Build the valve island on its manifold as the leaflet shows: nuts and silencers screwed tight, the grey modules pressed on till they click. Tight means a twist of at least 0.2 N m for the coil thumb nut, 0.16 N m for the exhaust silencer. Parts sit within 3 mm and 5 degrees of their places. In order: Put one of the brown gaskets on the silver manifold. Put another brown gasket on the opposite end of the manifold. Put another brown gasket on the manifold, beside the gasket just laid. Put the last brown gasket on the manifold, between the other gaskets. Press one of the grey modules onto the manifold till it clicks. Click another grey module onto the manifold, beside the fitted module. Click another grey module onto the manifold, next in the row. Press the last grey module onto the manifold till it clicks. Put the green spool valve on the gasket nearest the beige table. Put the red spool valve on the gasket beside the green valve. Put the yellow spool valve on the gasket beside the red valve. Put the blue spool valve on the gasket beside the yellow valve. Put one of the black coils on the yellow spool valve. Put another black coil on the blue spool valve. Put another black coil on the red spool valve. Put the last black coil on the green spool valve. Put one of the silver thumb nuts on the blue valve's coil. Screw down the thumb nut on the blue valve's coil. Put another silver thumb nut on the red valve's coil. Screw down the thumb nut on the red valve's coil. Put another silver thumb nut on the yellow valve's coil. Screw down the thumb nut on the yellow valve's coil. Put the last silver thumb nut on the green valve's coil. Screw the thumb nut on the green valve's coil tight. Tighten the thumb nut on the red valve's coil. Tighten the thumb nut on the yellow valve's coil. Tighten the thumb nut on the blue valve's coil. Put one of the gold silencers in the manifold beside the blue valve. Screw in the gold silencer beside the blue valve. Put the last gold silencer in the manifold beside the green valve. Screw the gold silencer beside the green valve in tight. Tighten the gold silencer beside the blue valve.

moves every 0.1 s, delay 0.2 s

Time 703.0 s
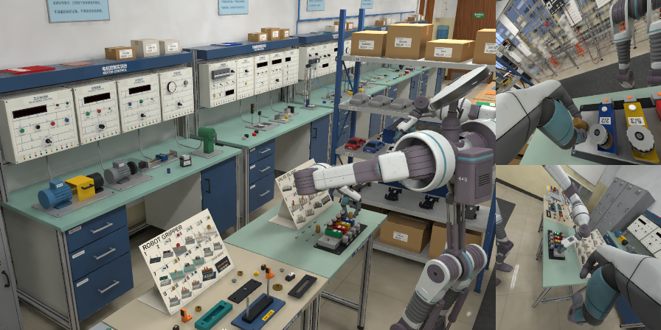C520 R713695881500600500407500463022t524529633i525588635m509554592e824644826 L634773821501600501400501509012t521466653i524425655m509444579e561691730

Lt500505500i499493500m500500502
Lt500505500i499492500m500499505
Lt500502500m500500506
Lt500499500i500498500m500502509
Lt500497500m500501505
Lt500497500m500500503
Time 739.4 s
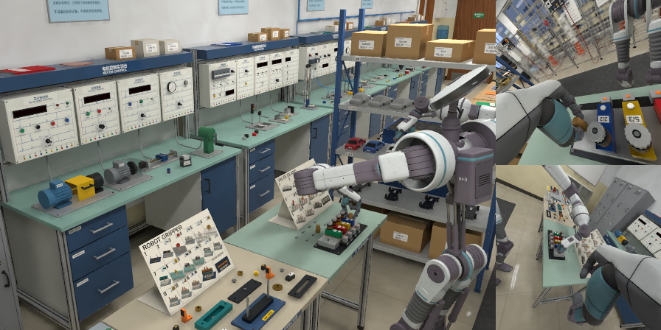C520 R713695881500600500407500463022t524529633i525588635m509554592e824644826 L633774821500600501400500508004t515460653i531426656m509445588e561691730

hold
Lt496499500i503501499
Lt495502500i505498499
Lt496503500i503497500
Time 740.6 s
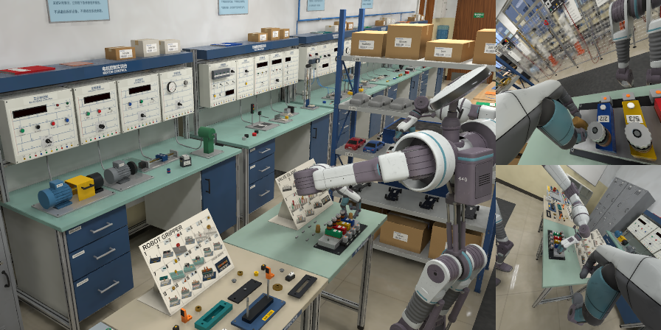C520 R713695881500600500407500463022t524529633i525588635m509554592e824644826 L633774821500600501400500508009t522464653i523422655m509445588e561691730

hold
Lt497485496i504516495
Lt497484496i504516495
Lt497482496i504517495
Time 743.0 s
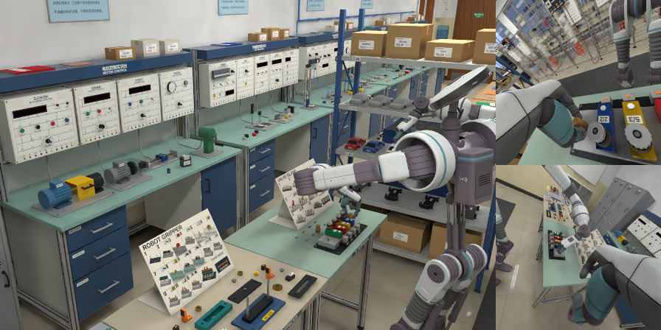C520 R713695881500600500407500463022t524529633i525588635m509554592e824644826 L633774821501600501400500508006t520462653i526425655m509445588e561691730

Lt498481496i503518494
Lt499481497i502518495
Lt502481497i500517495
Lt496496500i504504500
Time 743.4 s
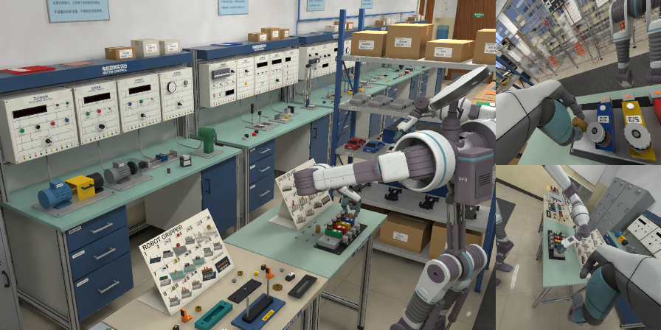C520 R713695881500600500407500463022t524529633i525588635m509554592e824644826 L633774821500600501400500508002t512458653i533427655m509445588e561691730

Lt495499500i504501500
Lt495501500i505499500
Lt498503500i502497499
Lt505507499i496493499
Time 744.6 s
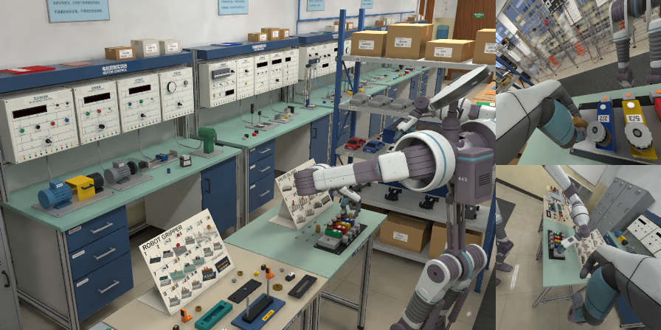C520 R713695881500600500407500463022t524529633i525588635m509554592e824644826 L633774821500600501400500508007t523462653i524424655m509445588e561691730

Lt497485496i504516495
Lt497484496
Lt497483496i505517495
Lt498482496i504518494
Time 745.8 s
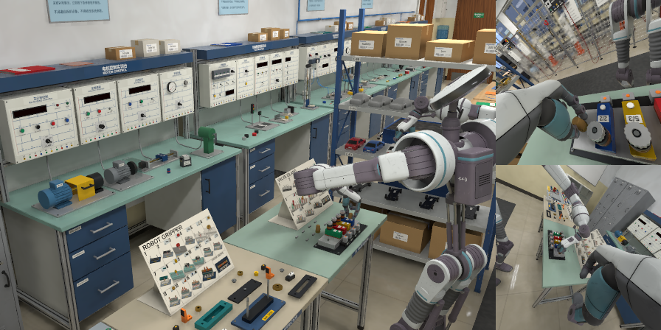C520 R713695881500600500407500463022t524529633i525588635m509554592e824644826 L633774821500600501400500508000t505455653i540430655m509445588e561691730

Lt515509500i485491500
Lt515507500i486494500
Lt510499499i493502499
Lt505490498i499511498
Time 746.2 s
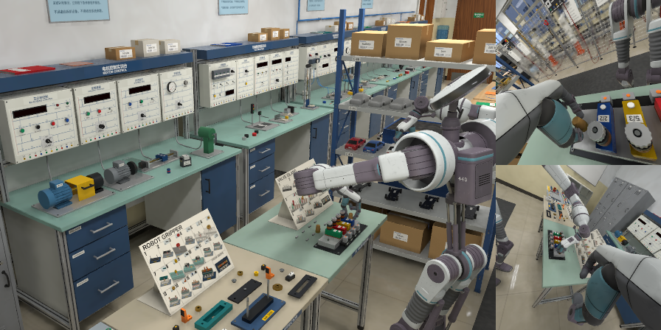C520 R713695881500600500407500463022t524529633i525588635m509554592e824644826 L633774821500600501400500508013t519465653i526420655m509445588e561691730

Lt502483496i502517496
Lt498485497i502516496
Li502516495
Lt497485496i503516495
Lt497484496i505516495
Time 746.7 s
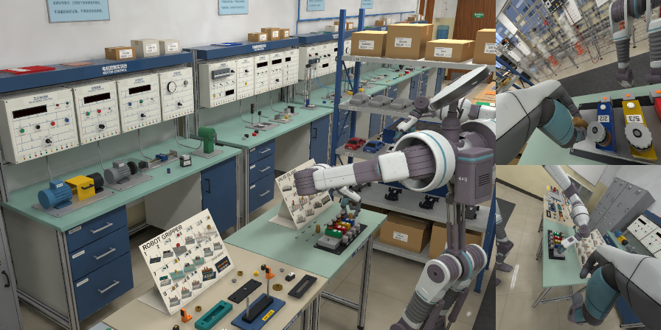C520 R713695881500600500407500463022t524529633i525588635m509554592e824644826 L633774821500600501400500509007t522462653i524424655m509445588e561691730

Lt496483496i506517495
Lt496482496i505518495
Lt497481497i503518495
Lt498481497i501518495
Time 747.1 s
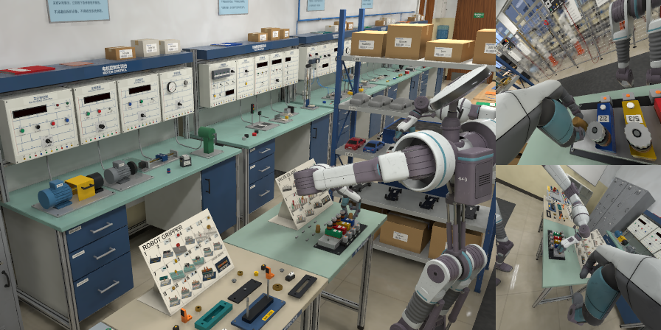C520 R713695881500600500407500463022t524529633i525588635m509554592e824644826 L633774821500600501400500508005t518461653i529425656m509445588e561691730

Lt501481497i500518495
Lt494496499i504505499
Lt492498499i504502499
Lt492500499i504500499
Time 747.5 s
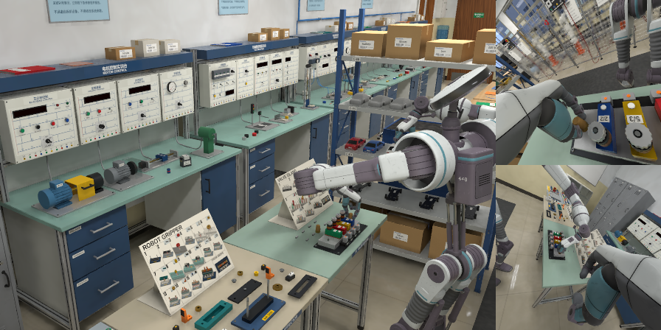C520 R713695881500600500407500463022t524529633i525588635m509554592e824644826 L633774821500600501400500508000t512458654i536428656m509445588e561691730

Lt498503499i501496499
L500500500t506507500i494493500
Lt514509500i487491500
Lt517508500i485493500
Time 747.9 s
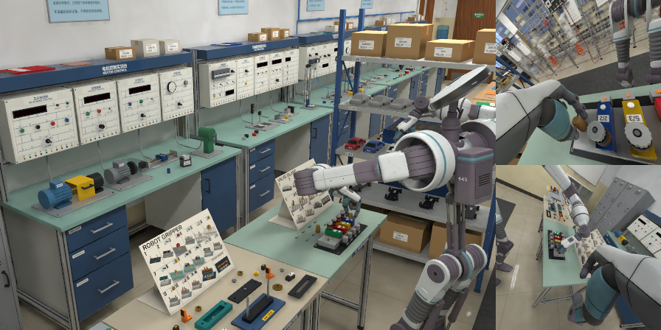C520 R713695881500600500407500463022t524529633i525588635m509554592e824644826 L633774821500600501400500508003t506459653i538426655m509445588e561691730

Lt512502500i490499500
Lt506493499i496507499
Lt502485497i501515497
Lt501484496i502517496
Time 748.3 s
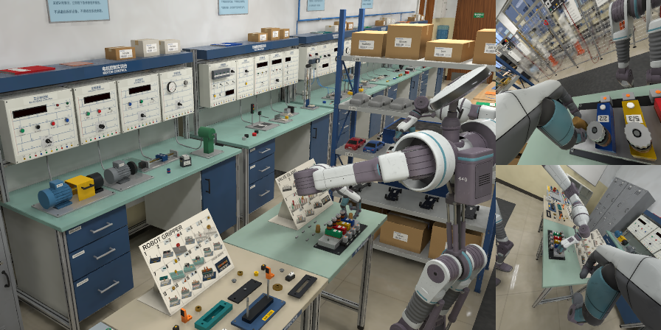C520 R713695881500600500407500463022t524529633i525588635m509554592e824644826 L633774821500600501400500508012t522465653i524421655m509445588e561691730

Lt498485496i503516496
Lt497485496
Lt497484496i504516495
Lt496483496i505516495
Lt495482496i505517495
Lt495481496i504518494
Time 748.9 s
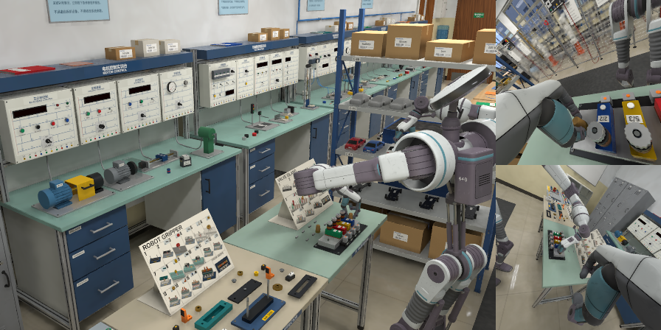C520 R713695881500600500407500463022t524529633i525588635m509554592e824644826 L633774821501600501400500508007t521462653i525424655m509445588e561691730

Lt496481496i503519494
Lt497480497i501518495
Li499517495
Lt498488497i499509497
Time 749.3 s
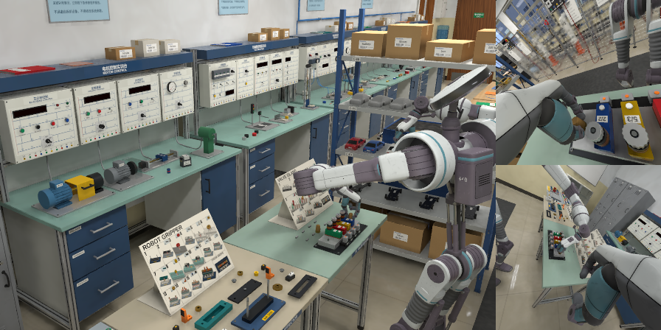C520 R713695881500600500407500463022t524529633i525588635m509554592e824644826 L632774820500600500400500508002t517459654i535429655m509445588e561691730

Lt492494498i502502499
Lt488498498i505497500
Lt491500498i503495500
Lt501505499i497492500
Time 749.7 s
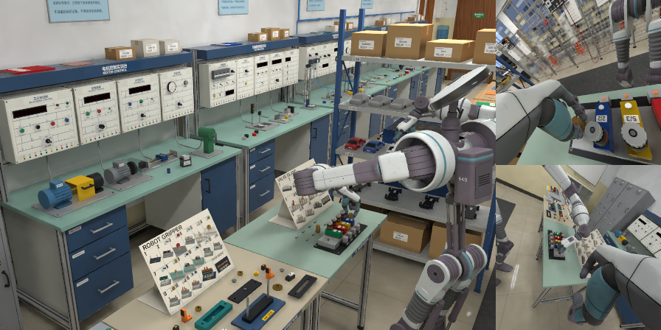C520 R713695881500600500407500463022t524529633i525588635m509554592e824644826 L633774821500600500400500508000t508457654i539431655m509445588e561691730

Lt510509499i489491500
Lt515508500i486492500
Lt499499500i501501500
Lt501500501i499499501m500500502
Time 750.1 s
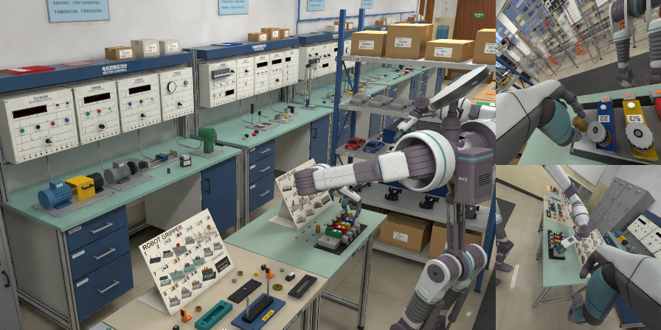C520 R714695881500600500407500463022t524529633i525588635m509554592e824644826 L633774821500600501400500509009t512463653i533422655m509445588e561691731

Lt505501500i494498500m499501505
Li491496500
Lm500500503
Li498499500
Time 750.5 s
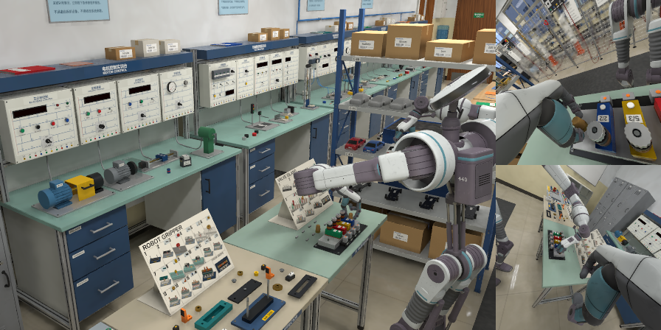C520 R713695881500600500407500463022t524529633i525588635m509554592e824644826 L633774821500600501400500508011t518464654i527419655m508446591e561691730

Lt501502500i499498500
Lt501504500i499497500
Lt500504500
hold
hold
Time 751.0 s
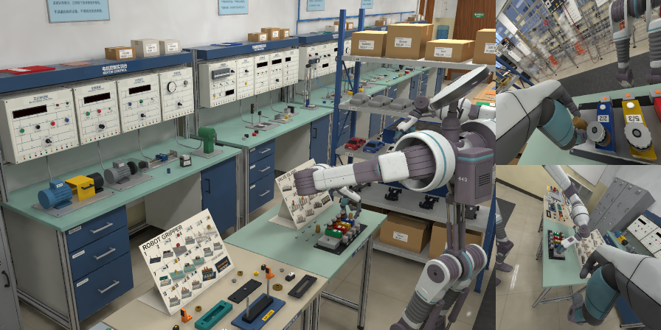C520 R713695881500600500407500463022t524529633i525588635m509554592e824644826 L633774821500600501400500508017t522468653i523416655m509445593e561691730

hold
L500499500
L500497500
L500494500
L500491500
L500485500
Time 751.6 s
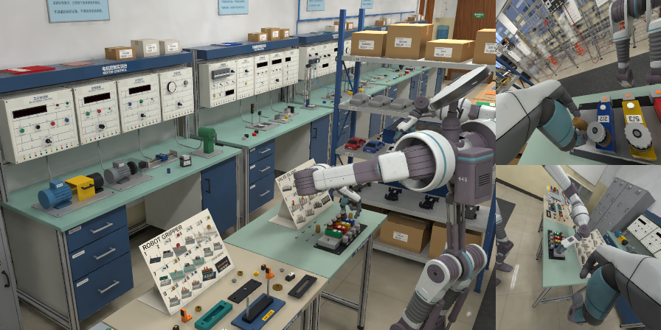C520 R713695881500600500407500463022t524529633i525588635m509554592e824644826 L633774821500600501400500508019t521469653i523415655m509445593e561691730

L500475500
L494465499500499500500t500501500i499498500e491481496
L483456495499497500500t500504500i499495500e485475487
L468458488499494500500e480475475
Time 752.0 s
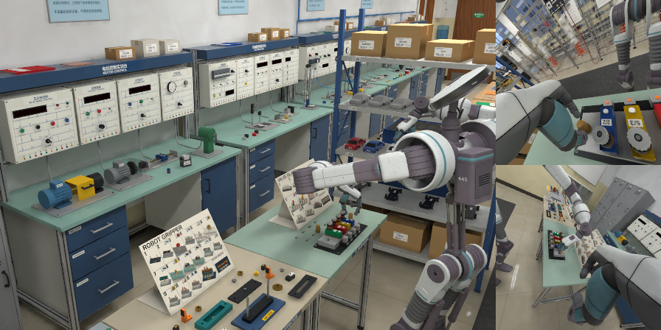C520 R713695881500600500407500463022t524529633i525588635m509554592e824644826 L633767821500600501400500509019t521469653i523415655m509445593e559688730

L453470481499491500500e477481461
L441486477499489500500e478487454
L437500476499489500500e482493452
L441515478499490500500e487499458
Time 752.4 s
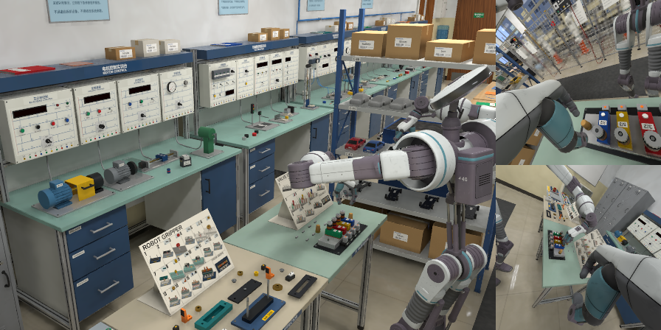C520 R714696881500600500407500463022t524529633i525588635m509554592e824644826 L621751817500600500400500500024t521473653i522411655m509445593e552679720

L450529481499492500500e493506467
L461537485500495500500e497510477
L471537489500497501500
L481533492500498501500
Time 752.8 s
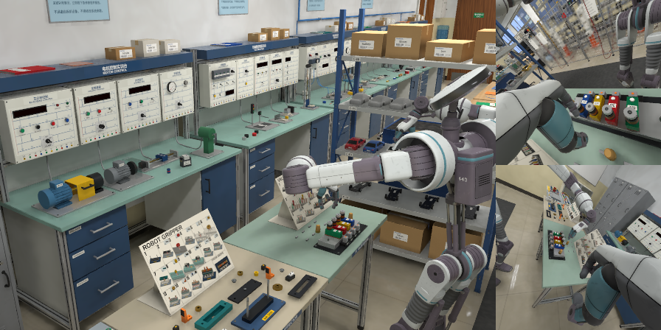C520 R713696881500600500407500463022t524529633i525588635m509554592e824644826 L597756807500600500401500486025t521473653i522410655m509445593e546678703

L488526495
L492517497
hold
L499502500
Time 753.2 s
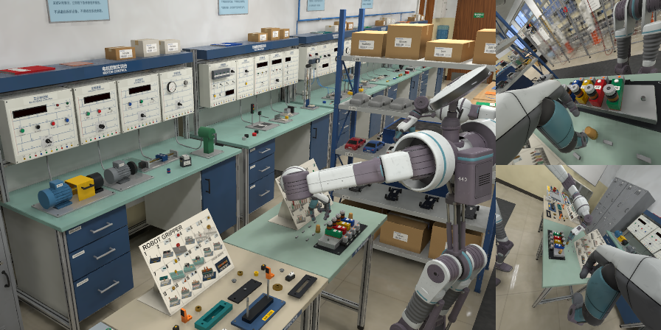C520 R713695881500600500407500463022t524529633i525588635m509554592e824644826 L588770804500600500402500483025t521473653i522410655m509445593e546683698

hold
hold
hold
hold
hold
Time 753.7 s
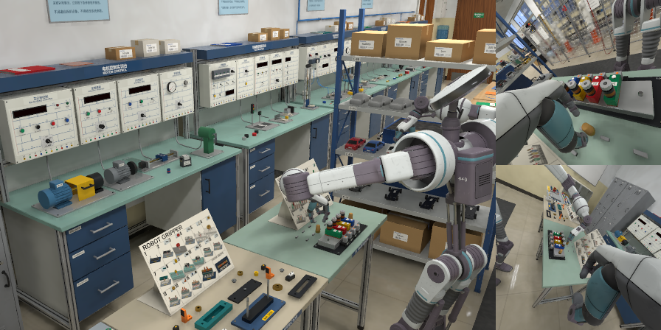C520 R713695881500600500407500463022t524529633i525588635m509554592e824644826 L587772804500600500401500483025t521473653i522410655m509445593e547684698

L500505499
L501511499
L501516499
L501516500e502505503
L500515500500499500500e502504503
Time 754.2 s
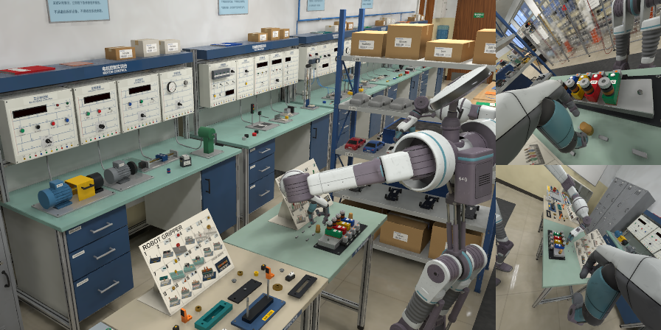C520 R713695881500600500407500463022t524529633i525588635m509554592e824644826 L587775803500600500402500483025t521473653i522410655m509445593e547685698

L500514500e503505503
L500512500e503505502
L501509499
L500506499
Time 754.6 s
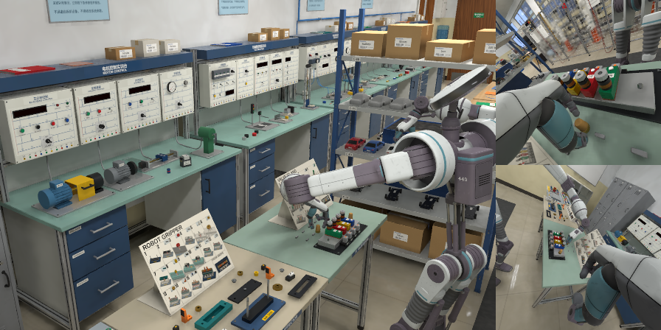C520 R713695881500600500407500463022t524529633i525588635m509554592e824644826 L587781804500600500402500482025t521473653i522410655m509445593e548687700

hold
hold
L500499500t500497500i500504500
Lt500494500i501507500
Li501507500
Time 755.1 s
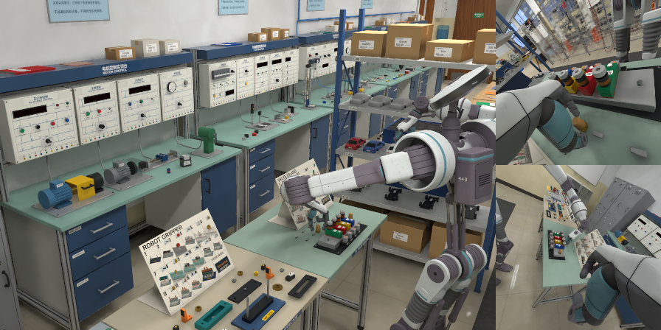C520 R713695881500600500407500463022t524529633i525588635m509554592e824643826 L587783803500600500402500482025t521473653i522410655m509445593e549689700

Lt500495500i501507500
Lt500496500i501507500
Lt500496500i501507500
Lt500496500i501507500
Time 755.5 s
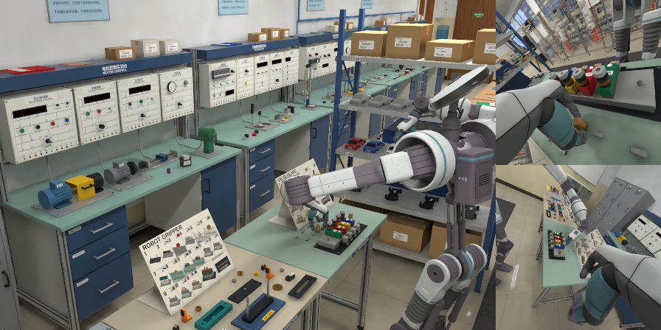C520 R713695881500600500407500463022t524529633i525588635m509554592e824643826 L587783803500600500402500482015t521467653i523418655m509445593e549688700

Lt500496500i501507500
Lt500497499i500505498m500500499
Lt501492498i501509497m500500497
Lt501486496i502513495m500501496
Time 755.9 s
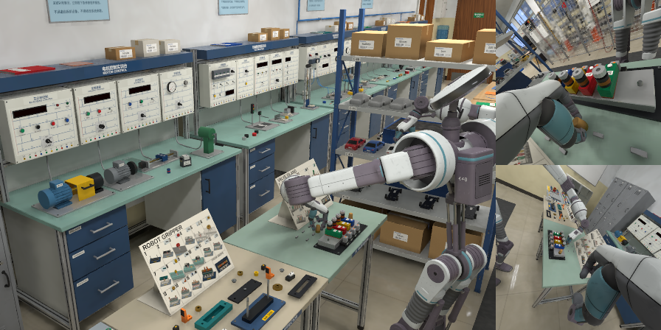C520 R713695881500600500407500463022t524529633i525588635m509554592e824643826 L587783803500600500402500482009t521464654i524425656m509445593e549688700

Lt501485496m500500496
Lt501485496i502515495m500500496
Lt502485496m500500496
Lm500500496
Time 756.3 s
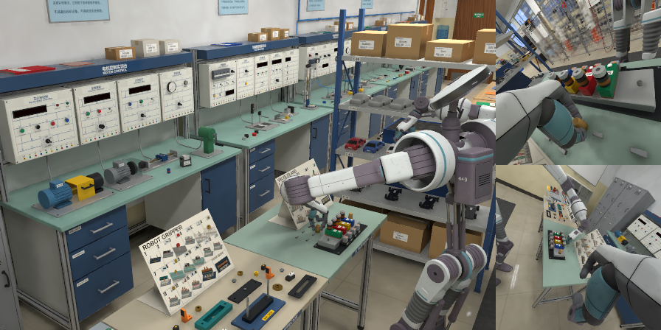C520 R713695881500600500407500463022t524529633i525588635m509554592e824643826 L587783803500600500402500482007t521464653i524426655m509446589e549688700

Lm500500496
hold
L500498500m500500496
L500488500
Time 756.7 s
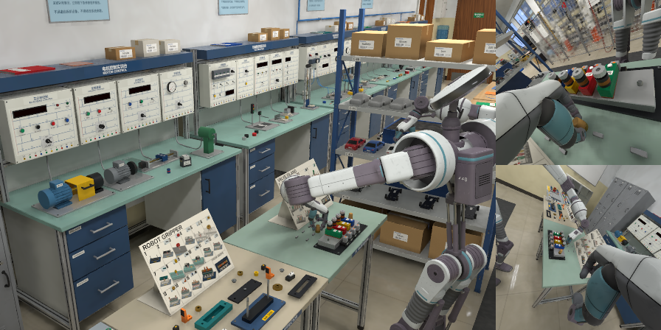C520 R713695881500600500407500463022t524529633i525588635m509554592e824643826 L587783803500600500402500482007t521463653i524426655m509445584e549688700

L500474500
L500459501m500499498
L499450499e491477492
L493447490500499499500e489473483
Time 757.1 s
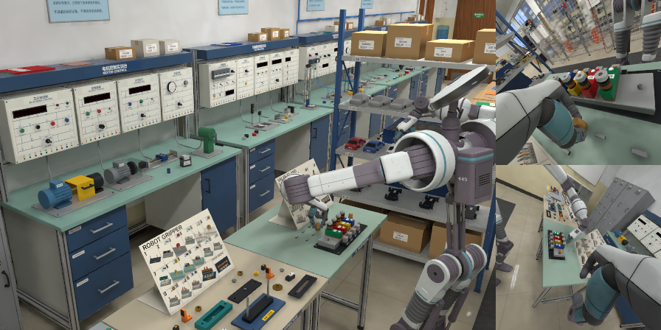C520 R713695881500600500407500463022t524529633i525588635m509554592e824643826 L587776803500600500402500482007t521463653i524426655m509445580e547685698

L484453478500498499500e489474470
L474470463499496499500e491481457
L471488452499496499500e493486449
L484504445e497491447
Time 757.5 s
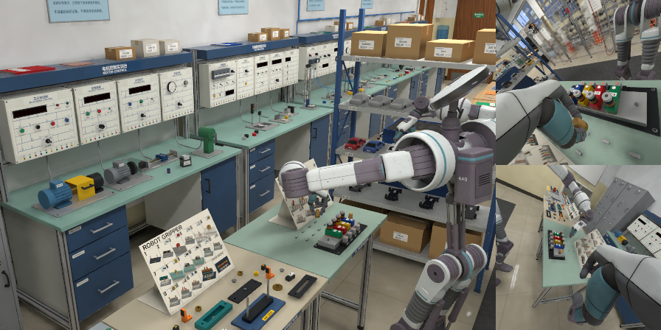C520 R714696882500600500407500463022t524529633i525588635m509554592e824643826 L583755798500600501402500480008t521463653i524426655m509444579e543674686

L504511446e500494452
L524513456500502500500e501497465
L536517466499504500500e501500478
L535517475499504500500
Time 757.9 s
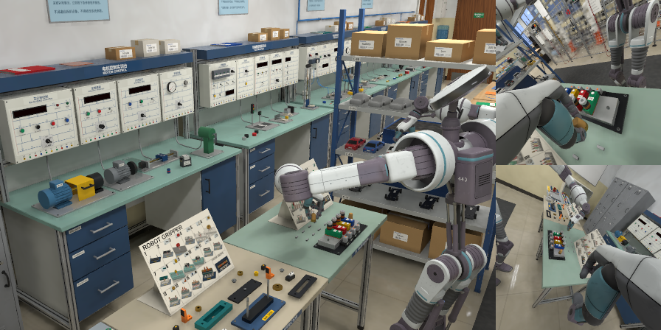C520 R713695881500600500407500463022t524529633i525588635m509554592e824643825 L578756778500600500403500477008t521463653i524426655m509444579e542671670

L527516482500503500500
L517518487500502499500
L509516492
L503509498
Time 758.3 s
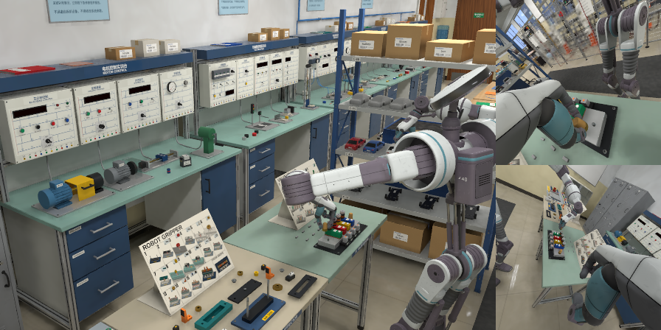C520 R714696881500600500407500463022t524529633i525588635m509554592e824644826 L592764766499600500402499482008t521463653i524426655m509444579e543673663

hold
hold
L500500500
hold
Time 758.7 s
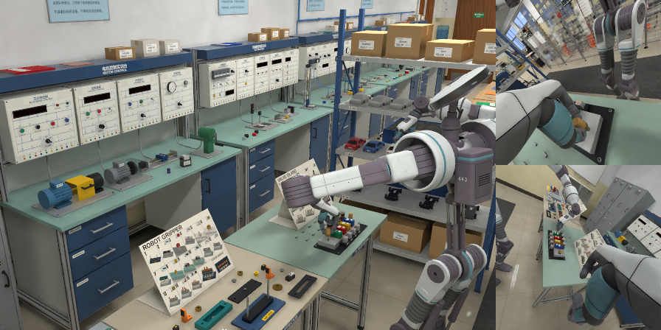C520 R713695881500600500407500463022t524529633i525588635m509554592e824644826 L593768765500600500402500482008t521463653i524426655m509444579e543674663

hold
hold
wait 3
L501502499
L501504498
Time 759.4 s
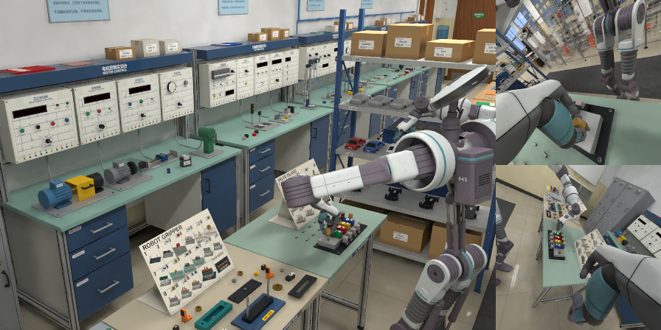C520 R713695881500600500407500463022t524529633i525588635m509554592e824644826 L593768765500600500402500482008t521463653i524426655m509444579e543674663

L501505499
L500505500
L500506500
L501506500
